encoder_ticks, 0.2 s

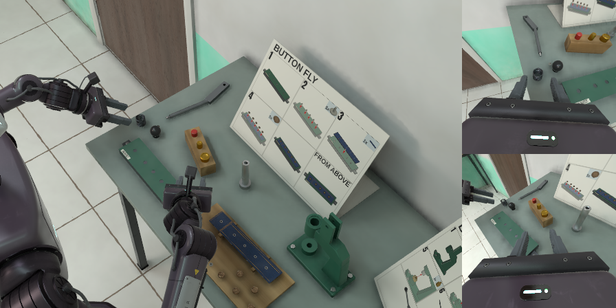R joints 25 30 -41 114 -46 -31 -124, 479 64 127, 42 72 -55, 85 -53 -4, 44. L joints -41 36 36 119 -44 -15 -132, 428 406 61, 77 -15 -63, -19 -98 1, 48. Torso joints 712. Base. Camera 165 -725 1388, 28 52 -80, 88 -47 0
2333,2386,1578,3343,1521,1699,636,44,1578,2453,2462,3405,1552,1879,551,48,712,0,0,2048

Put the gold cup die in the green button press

2346,2310,1515,3252,1651,1648,542,44,1576,2443,2455,3406,1569,1870,538,48,712,0,0,2048
